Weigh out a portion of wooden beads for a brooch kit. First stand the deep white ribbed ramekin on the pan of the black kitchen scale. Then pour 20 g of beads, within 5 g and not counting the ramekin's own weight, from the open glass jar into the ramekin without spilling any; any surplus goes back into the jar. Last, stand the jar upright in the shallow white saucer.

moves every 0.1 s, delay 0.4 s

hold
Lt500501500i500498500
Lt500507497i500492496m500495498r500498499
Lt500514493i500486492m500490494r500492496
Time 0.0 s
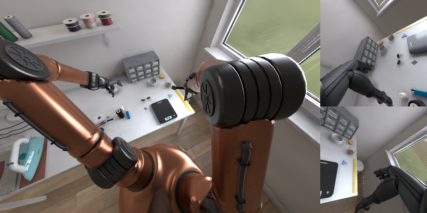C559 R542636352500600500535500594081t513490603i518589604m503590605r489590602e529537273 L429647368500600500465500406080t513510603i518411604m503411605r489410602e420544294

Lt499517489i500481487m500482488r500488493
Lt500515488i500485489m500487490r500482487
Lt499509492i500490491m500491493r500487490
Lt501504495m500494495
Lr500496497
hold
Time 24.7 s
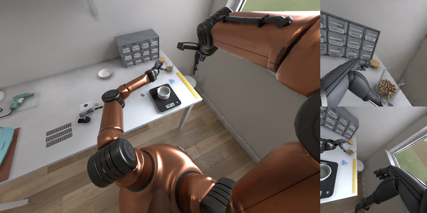C559 R542586353500600500535500594081t513490603i518589604m503590605r489590602e550526254 L510650435578541547552500414080t513520598i518404601m504401600r489401596e439624331

L513505508t500499500i500503500m500501500
L512505507t500495502i500505502m500503501
L512505506501500500500t500498501i500500499m499500500
L511505506i500498499
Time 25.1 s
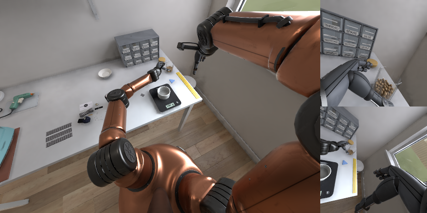C559 R542586353500600500535500594081t513490603i518589604m503590605r489590602e550526254 L514652438578541547552500414080t513518599i518405602m504405603r490405599e445625333

L509503505t500501500m500499500
L505501504500499500500
L503500502
hold
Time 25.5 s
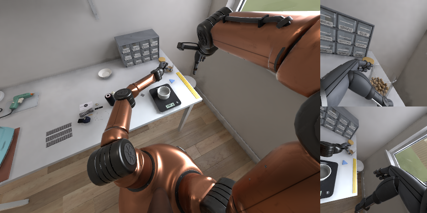C559 R542586353500600500535500594081t513490603i518589604m503590605r489590602e550526254 L520655441578540547551500414080t513515601i518408602m503406603r490405600e453625334

hold
hold
Lt500494502i500503502m500506502r500505503
hold
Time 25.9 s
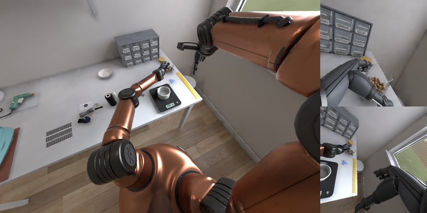C559 R542586353500600500535500594081t513490603i518589604m503590605r489590602e550526254 L522655442578540548552500415080t513515601i518406601m504406603r490405600e458626334

Li500504503r500505502
Lt500498501i500505502m500504500r500506500
Li500505502m500506500r500505500
Li500505501m500506500r500505500
Lt500504498i500504500m500506500r500505500
Li500503500m500506501r500505500
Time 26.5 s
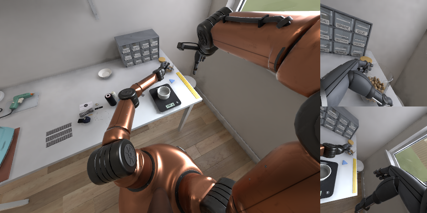C559 R542586353500600500535500594081t513490603i518589604m503590605r489590602e550526254 L522655442578540548552500415080t513510603i518409603m504411605r490410602e458626334

Li500497499m500506500r500505500
Li500493498m500505500r500505500
Lt500502499m500505500r500505500
Lm500505500r500505500
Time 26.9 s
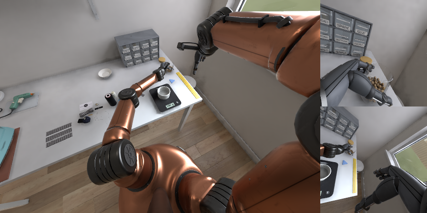C559 R542586353500600500535500594081t513490603i518589604m503590605r489590602e550526254 L522655442578540548552500415080t513510603i517417606m504418605r490416602e458626334

Lm500502500r500505500
Lt500496501i500501500r500499500
Lt500489504i500506502m500502500r500498500
Lt500482504i500510502m500505500
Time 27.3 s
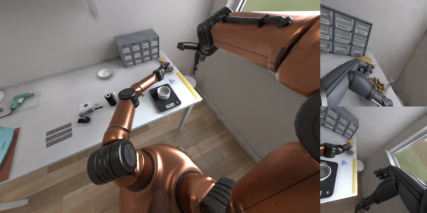C559 R542586353500600500535500594081t513490603i518589604m503590605r489590602e550526254 L522655442578540548552500415080t513514601i517415606m504424605r490423602e458626335

Lt500483503
Lt500486502i500507501m500506500r500501500
Lt500483503i500510499m500512499r500508500
Li500510498m500514498r500509500
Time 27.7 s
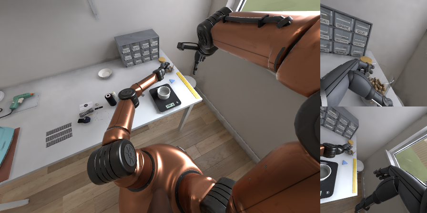C559 R542586353500600500535500594081t513490603i518589604m503590605r489590602e550526254 L522655442578540548552500415077t513511602i517417606m504425605r490424602e459626334

Li500507498
Lt500482502i500504499r500502500
hold
Lt500482502
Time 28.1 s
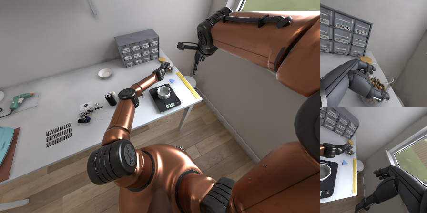C559 R542586353500600500535500594081t513490603i518589604m503590605r489590602e550526254 L522655442578540548552500415061t513501605i517426608m504427606r490426602e458626335

hold
hold
L500499499
L499497499
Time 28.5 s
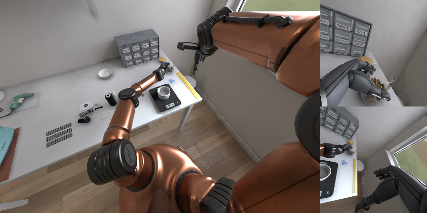C559 R542586353500600500535500594081t513490603i518589604m503590605r489590602e550526254 L522655442578540548552501415061t513502606i517427606m503428606r490428602e458626335

L498493499t499483501i500506500
L499489499
L499487498
L499485498e493496500
L498485498
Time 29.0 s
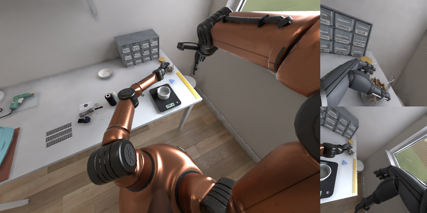C559 R542586352500600500535500594081t513490603i518589604m503590605r489590602e550526254 L522655442578541548552500415061t513501606i517427606m503427606r489428602e458625334

L498486498
L499488498
L500492499
L501495499
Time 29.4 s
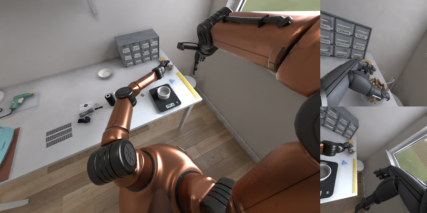C559 R542586352500600500535500594081t513490603i518589604m503590605r489590602e550526254 L521650441578540548552500415060t513501606i517428606m503428606r489428602e455623335

hold
hold
L499498500
hold
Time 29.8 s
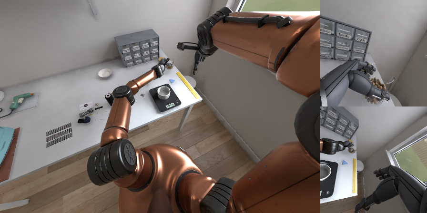C559 R542586352500600500535500594081t513490603i518589604m503590605r489590602e550526254 L521646441578541548552500415060t513501606i517428606m503428606r489428602e453621335

hold
hold
Lt499484501
L500498499
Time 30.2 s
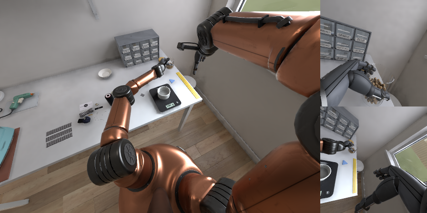C559 R542586352500600500535500594081t513490603i518589604m503590605r489590602e550526254 L521645441578540548552500415060t513501606i517428606m503428606r489428602e453621335

hold
L500498499
hold
hold
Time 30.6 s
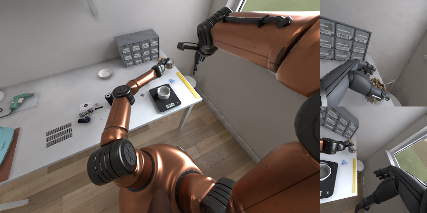C559 R542586352500600500535500594081t513490603i518589604m503590605r489590602e550526254 L521645441578540548552500415060t512501605i517428606m503428606r489428602e453621335

L499499499
L498498498499501500500
L496497495499502500500
L494496492500503500500
L491495488500504500500
L488492485500505500500
L486491482500506500500t501485502
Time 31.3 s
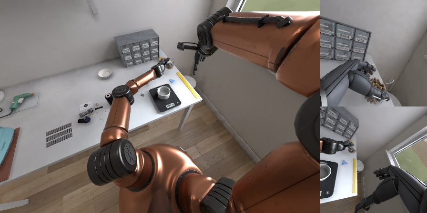C559 R542586352500600500535500594081t513490603i518589604m503590605r489590602e550526254 L521645440578541547552500414060t512501605i517428606m503428606r489428602e452620335

L485491481500507500500
L484491479499508500500
L484491478499508501500
L485492478500507501500e473488489
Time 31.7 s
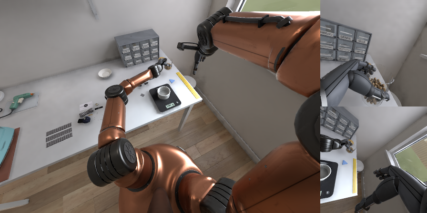C559 R542586352500600500535500594081t513490603i518589604m503590605r489590602e550526254 L517643435581541543547500412060t512501605i517428606m503428606r489428602e443618334

L486494478500507502500e475489488
L487494477500507503500e476484487
L488495476501507504500e479480489
Re500502500 L489497475501508506500e480479488
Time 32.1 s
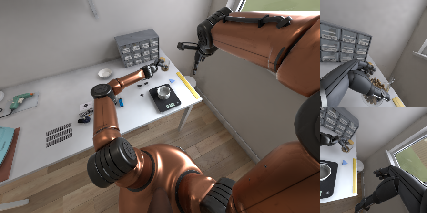C559 R543586352500600500535500594081t513490603i518589604m503590605r489590602e550526254 L510639426585542533537499407061t512502606i517428606m503428606r489428602e430612330

L490499474501508507500e483478488
L491495475502507507500e485475488
L490500474501507508500e486479488
L491499474501507508500e488478488
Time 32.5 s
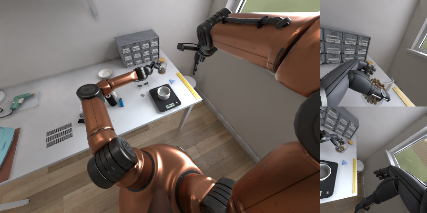C559 R542586353500600500535500594081t513490603i518589604m503590605r489590602e550526254 L504637416586545525527502404061t512502606i517428606m503428606r489428602e419606325

L491499474501507508500
L491500475501507508500
L491498476502508508500
L491499475502507508500
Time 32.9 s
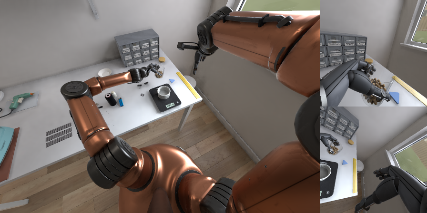C559 R542586352500600500535500594081t513490603i518589604m503590605r489590602e550526254 L499638405582554517516506401061t513502606i517428606m503428606r489428602e412597320

L492499475501507508500
L493499477501507508500
L494500479502506509500
L497500483503505509500
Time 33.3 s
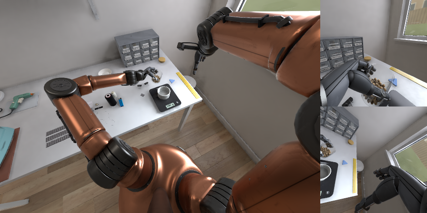C559 R542586353500600500535500594081t513490603i518589604m503590605r489590602e550526254 L495638393577564509504510401061t513502606i517428606m503428606r489429602e407587314

L500500487503505509500
L503500491503504510500
L505500495504503511500
L507500496504503510500
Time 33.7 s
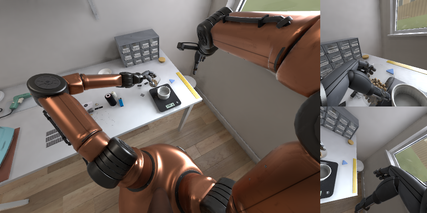C559 R542586353500600500535500594081t513490603i518589604m503590605r489590602e550526254 L492638383569573504493512401061t513502606i517428606m503428606r489429602e406578309

L507500497504502510500
L506500498505502510500t498485501e510492505
L506500498504502509500e508495504
L504500498503502507500e508495504
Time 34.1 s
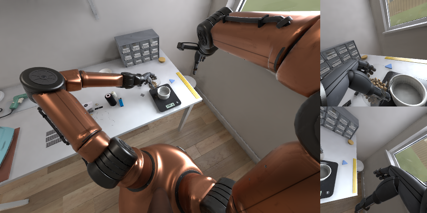C559 R542586353500600500535500594081t513490603i518589604m503590605r489590602e550526254 L492639379557582505485516403061t513502606i517428606m503428606r489429602e409571309

L503500498502501505500e506494502
L502499499
L501499500500500501500
L500499500
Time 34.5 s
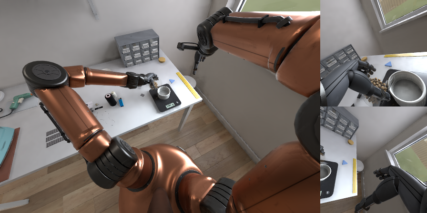C559 R542586353500600500535500594081t513490603i518589604m503590605r489590602e550526254 L495640378545589509479520404061t513502605i517428606m503428606r490429602e413567311

hold
hold
hold
hold
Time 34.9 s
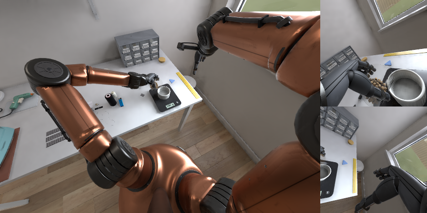C559 R543586352500600500535500594081t513490603i518589604m503590605r489590602e550526254 L495641378541591510477521405061t512502605i517428606m503428606r490429602e415566311

hold
L500499500501500501500
L500500500501500502500
L500500499501500503500
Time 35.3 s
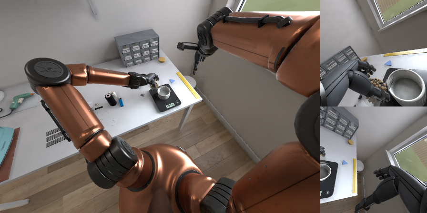C559 R542586353500600500535500594081t513490603i518589604m503590605r489590602e550526254 L495641378541591510477521405061t512502605i517428606m503428606r490429602e415566311

L500500499502500503500
L501500499502500503500
L500500500502500504500
L500499500502500504500
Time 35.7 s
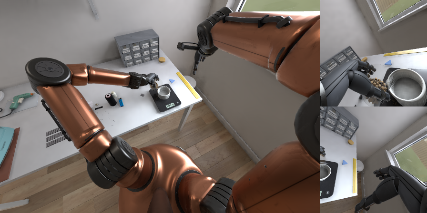C559 R542586353500600500535500594081t513490603i518589604m503590605r489590602e550526254 L495641378539591511477521405061t512502605i517428606m503428606r490429602e415566312

L501499499502500504500
L501500499502500505500
L500500500502500505500t500485502m501512497r500502500
L501500500502500504500
